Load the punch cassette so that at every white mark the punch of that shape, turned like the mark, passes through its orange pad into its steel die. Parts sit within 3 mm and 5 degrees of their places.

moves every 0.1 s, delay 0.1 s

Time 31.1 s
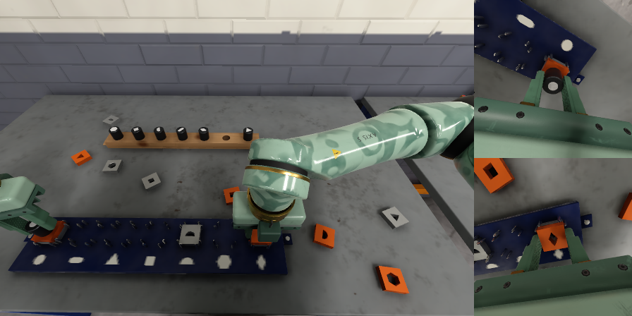C549 R511603285500600500600500500039e582545302 L400598287500600500403500475029e361545226 E500549

hold
R500500500500500500513 L501500499500500500531
hold
hold
L500499500
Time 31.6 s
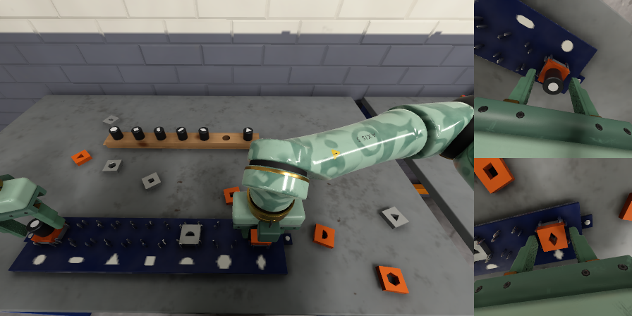C549 R511603286500600500600500500052e582545302 L401599287500600500403500475060e361545226 E500549

R501496499 L500496500
R501489499 L500492500
R498483506 L500485499
R493481518500501500500 L500478499
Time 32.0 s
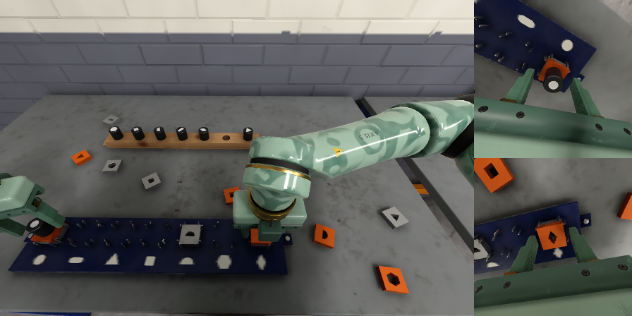C549 R511600286500600500600500500052e582542302 L401596287500600500403500475060e361544226 E500549

R489484530 L505477505
R486487540500501500500 L514483514
R485489546 L521490521
R484491548501501500500 L524497525
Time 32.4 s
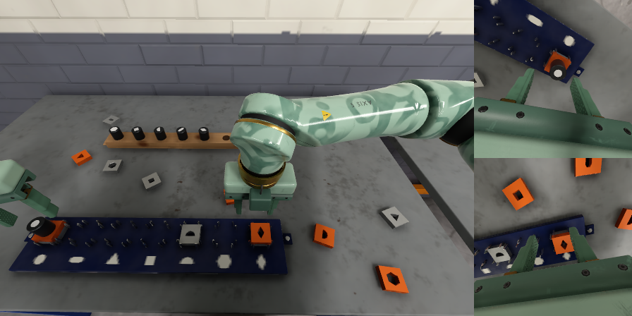C549 R507594297501600499600499499052e580538303 L403589289500600500403500475060e361541232 E500549

R484493547 L525503525
R484494547501501501500 L525507525
R484495548500502501500 L524510525
R484496548 L524512524
